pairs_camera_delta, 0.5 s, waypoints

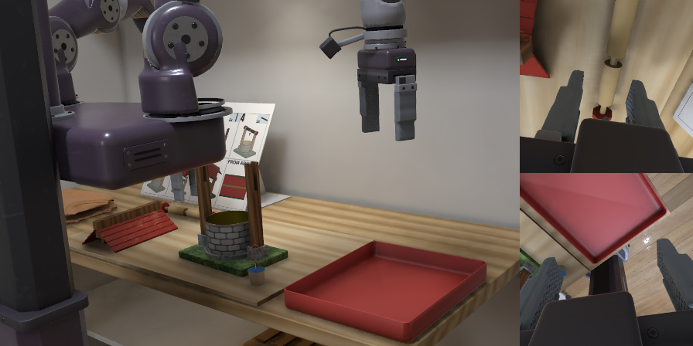R 200 -70 1016, 7 97 21, 33 18 -93, 94. L -179 50 1598, 8 98 17, 67 -18 72, 44. Base. Camera 460, -7 -97 -22

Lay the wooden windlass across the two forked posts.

R: position x=+0 y=+0 z=+0 | L: position x=-1 y=+0 z=+9 rotation rx=+3.2 ry=-0.9 rz=+0.4 | base forward=+0 left=+0 turn_left=+0.0
